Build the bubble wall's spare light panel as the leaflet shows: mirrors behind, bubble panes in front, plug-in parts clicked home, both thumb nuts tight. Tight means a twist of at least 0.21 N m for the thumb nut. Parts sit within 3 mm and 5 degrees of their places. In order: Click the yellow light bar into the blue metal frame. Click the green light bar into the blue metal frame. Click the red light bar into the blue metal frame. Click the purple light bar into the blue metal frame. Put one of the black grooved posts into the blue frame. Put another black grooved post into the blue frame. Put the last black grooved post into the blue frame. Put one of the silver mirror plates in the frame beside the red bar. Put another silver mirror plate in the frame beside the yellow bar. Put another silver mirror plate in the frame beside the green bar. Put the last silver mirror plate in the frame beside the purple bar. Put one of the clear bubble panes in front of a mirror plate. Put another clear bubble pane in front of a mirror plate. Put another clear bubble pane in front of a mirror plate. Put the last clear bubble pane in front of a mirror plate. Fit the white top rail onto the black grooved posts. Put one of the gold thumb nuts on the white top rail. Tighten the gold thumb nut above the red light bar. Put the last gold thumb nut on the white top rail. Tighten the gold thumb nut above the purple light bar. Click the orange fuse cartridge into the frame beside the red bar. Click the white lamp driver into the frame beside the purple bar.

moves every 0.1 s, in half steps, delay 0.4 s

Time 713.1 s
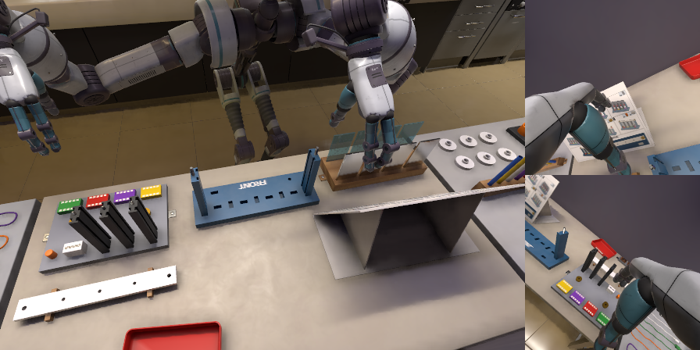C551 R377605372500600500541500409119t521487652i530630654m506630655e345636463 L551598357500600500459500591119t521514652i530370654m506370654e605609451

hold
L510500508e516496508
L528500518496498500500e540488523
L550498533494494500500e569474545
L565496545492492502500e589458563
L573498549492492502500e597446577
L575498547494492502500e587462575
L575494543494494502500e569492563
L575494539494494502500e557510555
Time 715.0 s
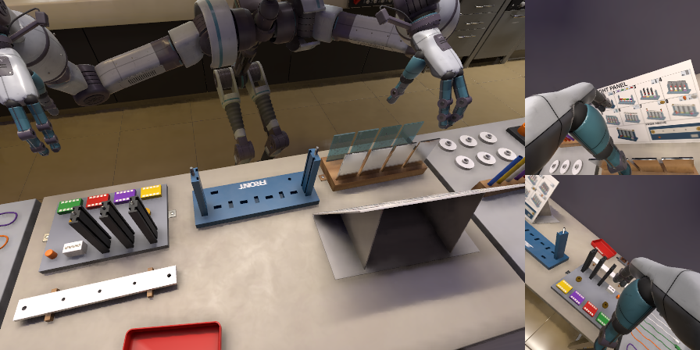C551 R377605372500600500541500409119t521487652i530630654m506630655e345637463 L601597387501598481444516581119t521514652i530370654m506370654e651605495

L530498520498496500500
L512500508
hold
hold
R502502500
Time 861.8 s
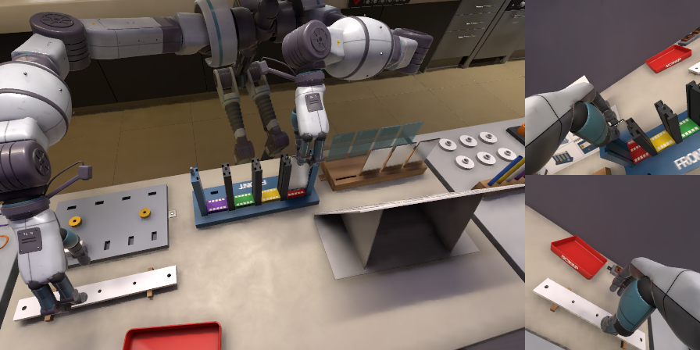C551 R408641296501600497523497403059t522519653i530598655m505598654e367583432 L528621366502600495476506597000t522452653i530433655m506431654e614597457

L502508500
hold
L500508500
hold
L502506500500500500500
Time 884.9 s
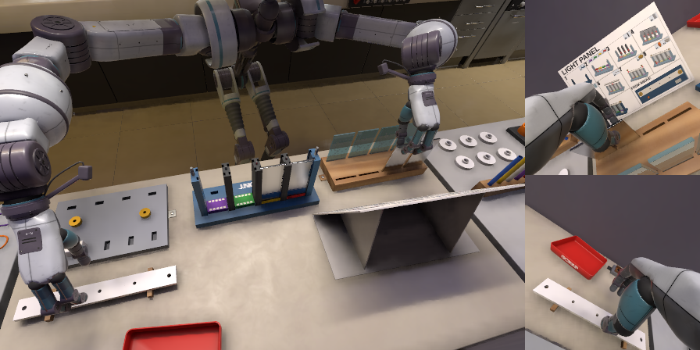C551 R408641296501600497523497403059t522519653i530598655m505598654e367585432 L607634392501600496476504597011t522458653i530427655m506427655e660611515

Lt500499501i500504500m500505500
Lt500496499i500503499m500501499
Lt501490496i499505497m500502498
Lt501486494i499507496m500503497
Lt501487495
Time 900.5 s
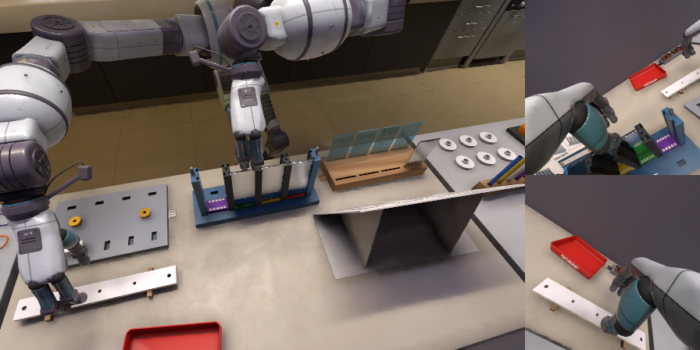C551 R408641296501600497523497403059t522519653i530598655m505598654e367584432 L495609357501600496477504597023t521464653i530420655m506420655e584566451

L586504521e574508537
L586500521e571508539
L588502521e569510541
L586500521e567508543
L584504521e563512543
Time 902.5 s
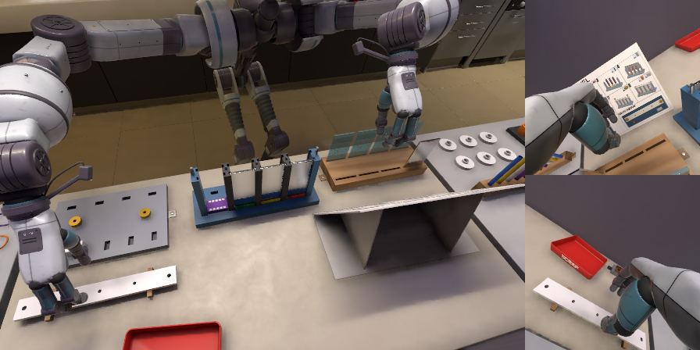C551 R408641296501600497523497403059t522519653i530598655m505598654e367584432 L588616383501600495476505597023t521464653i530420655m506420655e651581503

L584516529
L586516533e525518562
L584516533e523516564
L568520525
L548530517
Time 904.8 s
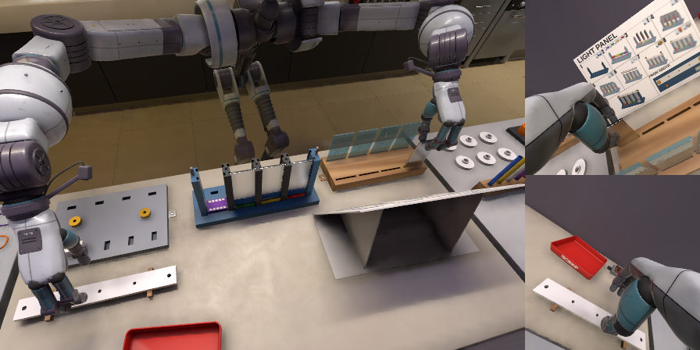C551 R408641296501600497523497403059t522519653i530598655m505598654e367584432 L627634397501600496476504597018t521461653i530423655m506422655e664596531

Lt500497500i500505500m500505500
Lt499497500i500505500m500505500
Lt499497500i500505500m500505500
Lt500499500i500501500m500501500
Lt501494498i500503498m500501498
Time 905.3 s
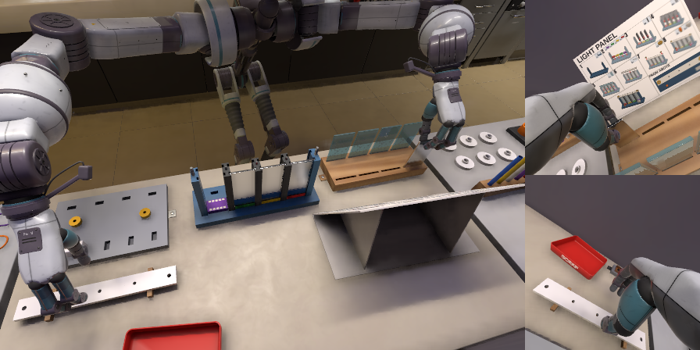C551 R408641296501600497523497403059t522519653i530598655m505598654e367583432 L627634397501600496476504597008t522457653i530429654m506428654e664595531

Lt501488496i500506497m500503498
Lt501487496i500508497m500504498
Lm500505498
Lt501488496i499509497
hold
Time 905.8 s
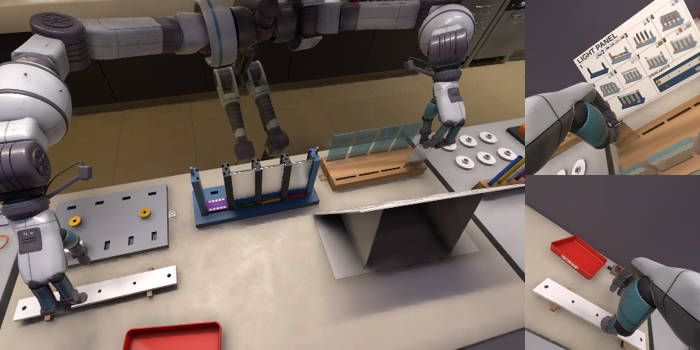C551 R408641296501600497523497403059t522519653i530598655m505598654e367583432 L627634397501600496476505597002t522455653i530432655m506432655e664595531

Lm501505498
hold
hold
L500494500
L500488500
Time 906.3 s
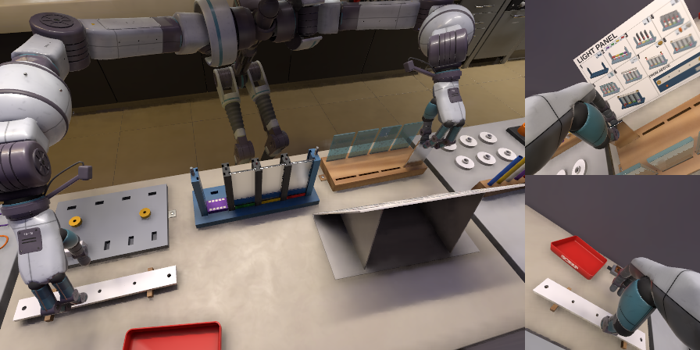C551 R408641296501600497523497403059t522519653i530598655m505598654e367583432 L627634397501600496476505597000t521453653i529433654m505433654e664595531

L500480500
L500476502
L500472502
L500470500
L500474500
L500480500
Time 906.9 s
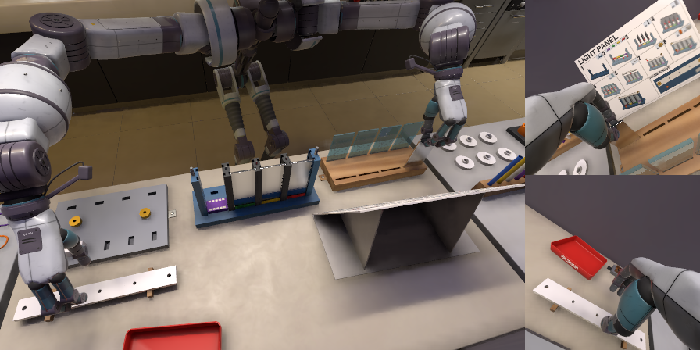C551 R408641296501600497523497403059t522519653i530598655m505598654e367583432 L627632397501600496476505597000t522454653i529433654m506433654e664594531

L500488500
hold
hold
hold
L500480500
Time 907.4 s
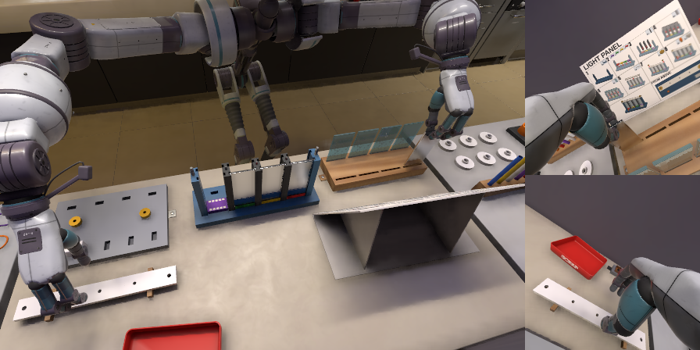C551 R408641296501600497523497403059t522519653i530598655m505598654e367583432 L627625397501600496476504597000t522454653i529433654m506433654e663592530

L500458500e496478498
L500428502e492466494
L500406502e490462490
L496396500e486460482
L490396496e484454480
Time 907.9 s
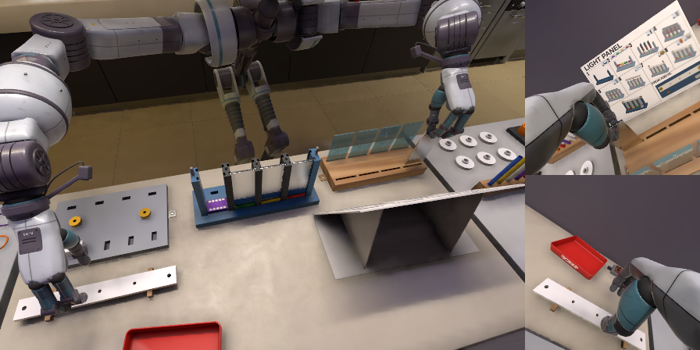C551 R408641296501600497523497403059t522519653i530598655m505598654e367583432 L627623397501600496476504597000t522454653i529433654m506433654e663592530

L480406494e480454474
L466412490
L446430483
L428440479
L414460479e469460454
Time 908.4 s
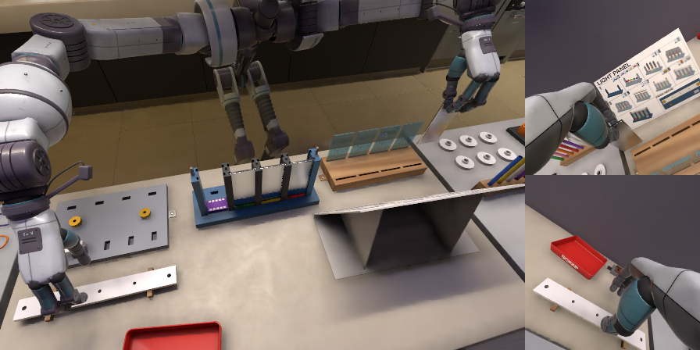C551 R408641296501600497523497403059t522519653i530598655m505598654e367583432 L625596396501600495476505597000t522453653i529433654m506433654e659579525

L408474479e469462454
L406486475e467470450
L406494469e465476446
L406502467e461478443
L402502467e457476443
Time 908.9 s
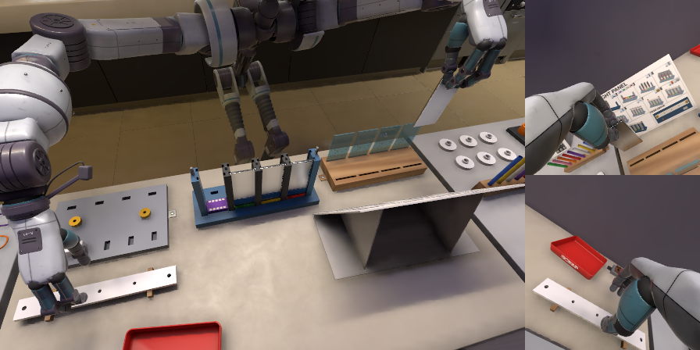C551 R408641296501600497523497403059t522519653i530598655m505598654e367583432 L608580392501600496476504597000t522453653i529433654m506433654e651568513

L398504471e455478443
L396502473e451478443
L400504475e449480445
L402506475e449482447
L404502473e445480447
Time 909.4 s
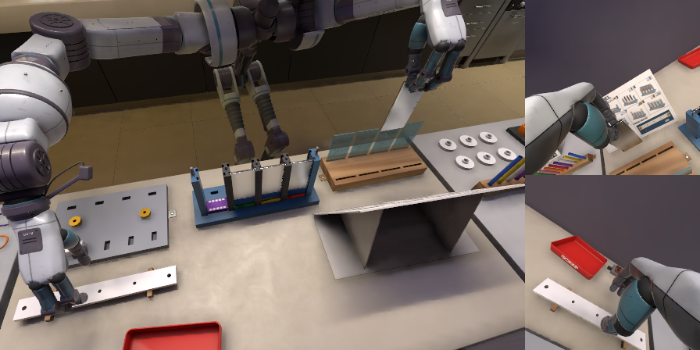C551 R408641296501600497523497403059t522519653i530598655m505598654e367583432 L584579384501600496476504597000t522453653i529433654m506433654e642563500

L404498473e441480447
L402498473e437482449
L400498471e435500439
L402498469e431514433
L404496467e425506441
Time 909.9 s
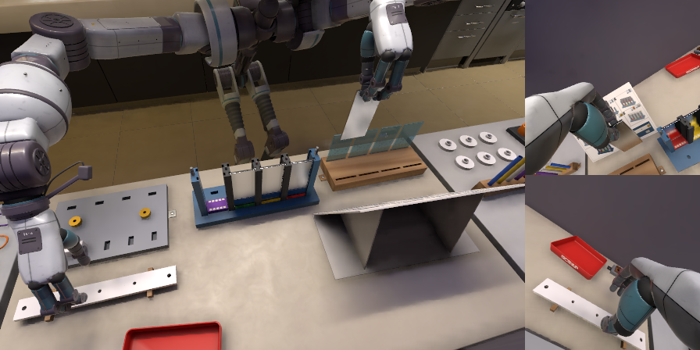C551 R408641296501600497523497403059t522519653i530598655m505598654e367583432 L557580376501600496476504597000t522453653i529433654m506433654e628557485

L402498469e421494451
L396498475e419486457
L396498475e415488461
L400500469e410492463
L400502467e408494465
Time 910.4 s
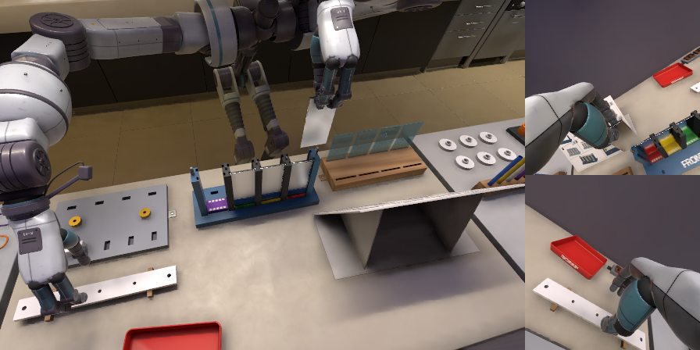C551 R408641296501600497523497403059t522519653i530598655m505598654e367584432 L528580367501600496476504597000t522453653i529433654m506433654e604556466

L400502469e406484475
L400500475e406482481
L404498479e408492483
L412502479e414500483
L424512479e424508485
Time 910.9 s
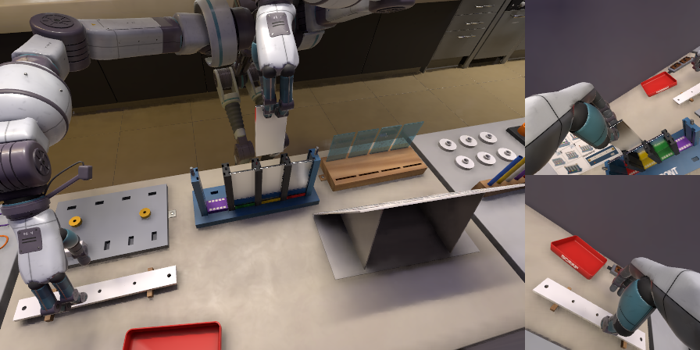C551 R408641296501600497523497403059t522519653i530598655m505598654e367583432 L500580359501600497476504597000t522453653i529433654m506433654e579553456

L440518483e442510489
L456524487e462514489
L474522492e480510492
L488518498
L496514500
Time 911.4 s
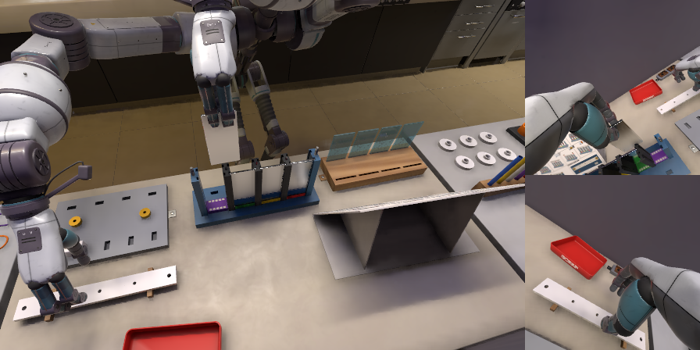C551 R408641296501600497523497403059t522519653i530598655m505598654e367584432 L476581353501600497476504597000t522453653i529433654m506433654e556553451

L500508500t502487496i500508497m500504498
L500504500
L500502500
hold
hold
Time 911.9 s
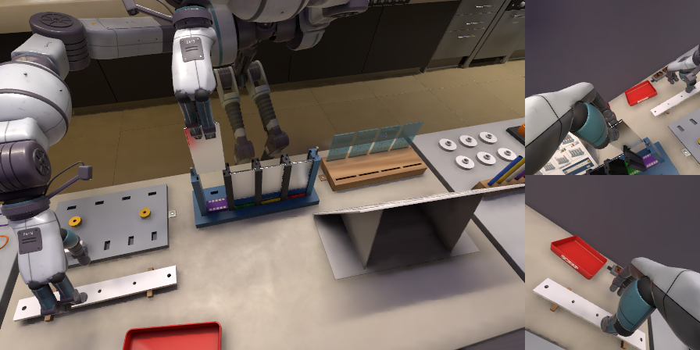C551 R408641296501600497523497403059t522519653i530598655m505598654e367583432 L471586351501600496476504597000t522453653i529433654m506433654e554555450

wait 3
L500504502498502500500
L498508502
L498510500498502500500
L500508498
L500504500500502500500
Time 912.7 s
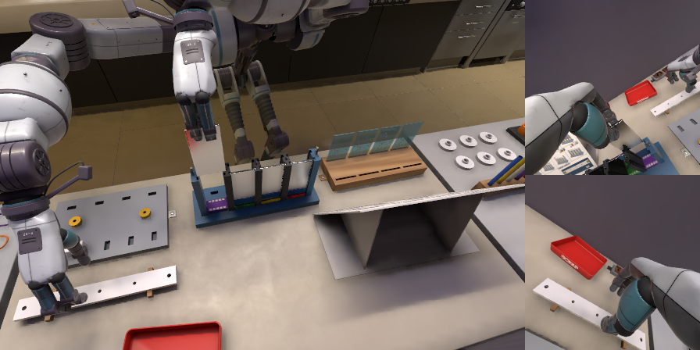C551 R408641296501600497523497403059t522519653i530598655m505598654e367583432 L471587351501600495476505597000t522453653i530433654m506433654e554555450

L500502500
hold
hold
hold
hold
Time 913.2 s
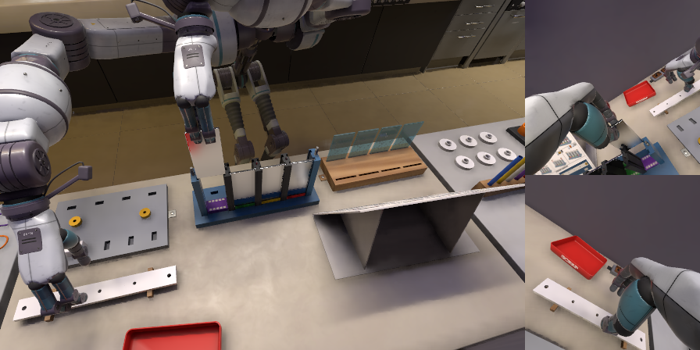C551 R408641296501600497523497403059t522519653i530598655m505598654e367583432 L471589351501600494478506597000t522453653i530433654m506433654e556556450

L500502500
hold
L500504500
L500504502
L502504502
L502504500
L500506498
L498508498
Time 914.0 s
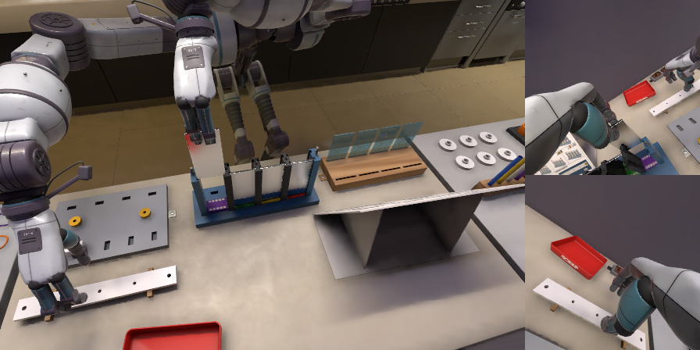C551 R408641296501600497523497403059t522519653i530598655m505598654e367583432 L471590351501600494478506597000t522453653i530433654m506433654e556557449

L500506500
L500504500
L500502500
hold
hold
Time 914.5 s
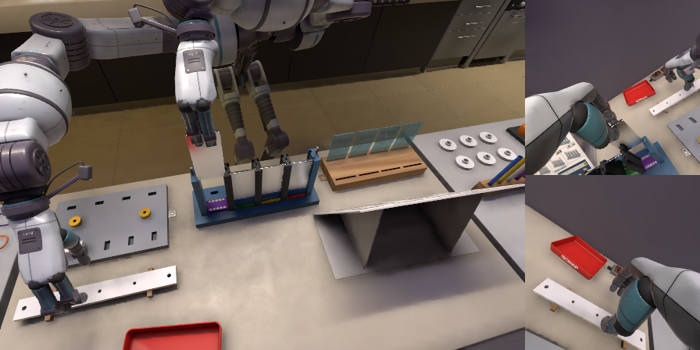C551 R408641296501600497523497403059t522519653i530598655m505598654e367583432 L471591351501600494478506597000t522453653i530433654m506433654e556557449

hold
L498506500
L498514500
L502526500
L504532500e512508498
L504536500e512508498
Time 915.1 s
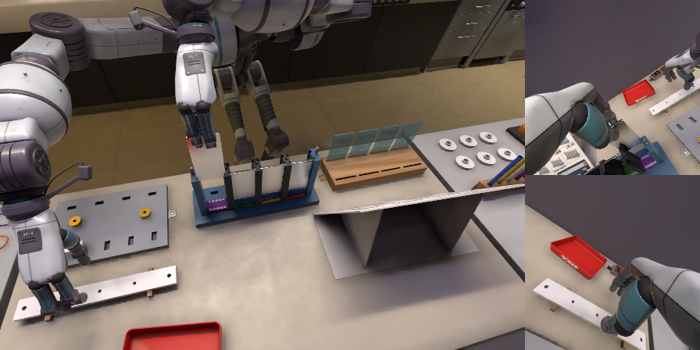C551 R408641296501600497523497403059t522519653i530598655m505598654e367583432 L471592351501600494478506597000t522453653i530433654m506433654e556558449

L500536500e510512496
L498538500e508516494
L498540500500500500500e506518494
L500538498e506516494
L500536496
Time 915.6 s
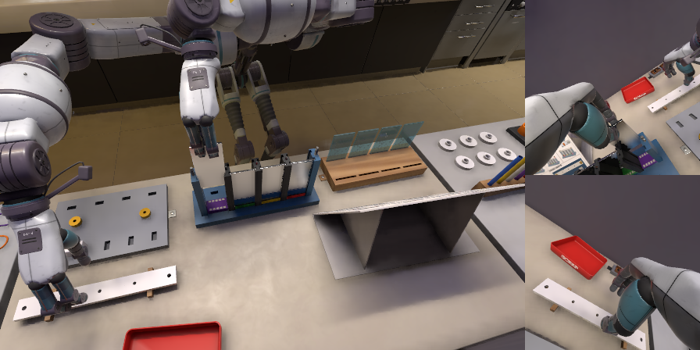C551 R408641296501600497523497403059t522519653i530598655m505598654e367583432 L471600351501600494478506597000t522453653i530433654m506433654e558560448

L500534498
L500538500
L500536500
L498538498
L498538498e502512496
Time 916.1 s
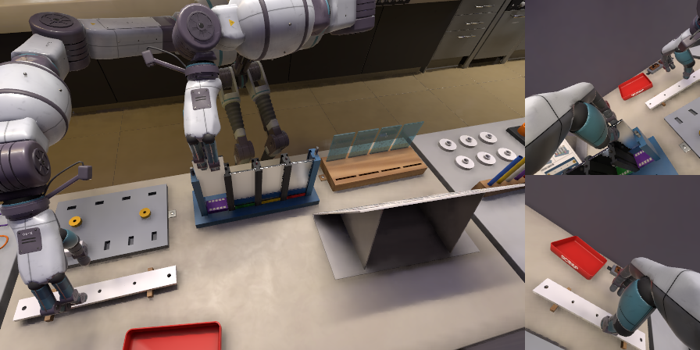C551 R408641296501600497523497403059t522519653i530598655m505598654e367583432 L471611351501600494478506597000t522453653i530433654m506433654e560565446

L500536500e504510498
L502530500e506510498
L502524498
L500514498e504514496
L502514498e506524492
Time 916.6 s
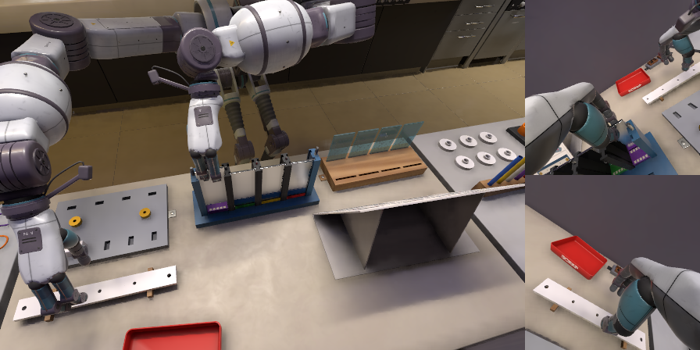C551 R408641296501600497523497403059t522519653i530598655m505598654e367583432 L470621351501600494478506597000t522453653i530433654m506433654e561569444

L502512500e506526492
L502510500e506522494
Le504516496
L500504500
hold
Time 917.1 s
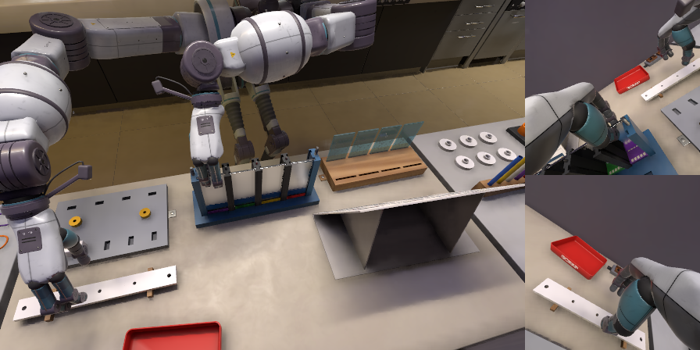C551 R408640296501600497523497403059t522519653i530598655m505598654e367583432 L471625351501600494478506597000t522453653i530433654m506433654e563574443

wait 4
L500502500
L500500500t501490497i500506498m500502499
Lt500497499i500502499m500501500
Lt500501500i500499500m500499500
hold
Lt500501500
Li500499500m500499500
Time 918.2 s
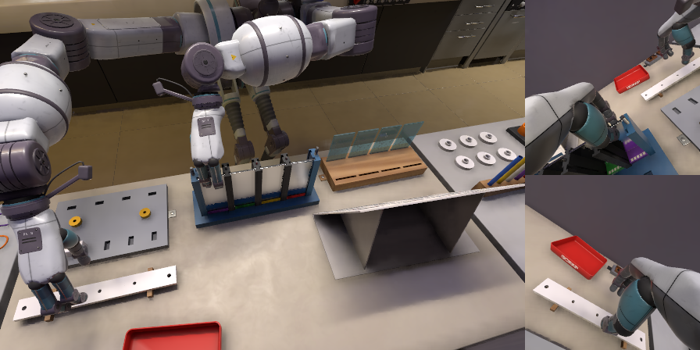C551 R408641296501600497523497403059t522519653i530598655m505598654e367583432 L471626351501600494478506597001t522454653i530433654m506433654e563576442

Lt500503500i500497500m500497500
Lt500507500i500491500m500492500
Lt500506500i500493500
Lt500503500
hold
Lt500499500
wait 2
